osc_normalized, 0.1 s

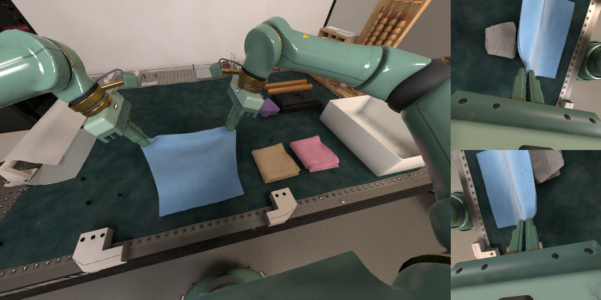R 503 -108 998, 0 35 -94, 100 2 1, 3. L 496 132 998, 2 -34 -94, -100 -3 -1, 4. Base. Camera 175 -18 1289, 63 -15 -76, -22 -97 0

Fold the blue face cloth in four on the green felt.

[0.050, 0.003, -0.046, -0.011, 0.009, -0.001, 0.97, 0.053, 0.004, -0.042, 0.003, 0.014, -0.001, 0.98, 0.000, 0.000, 0.000]
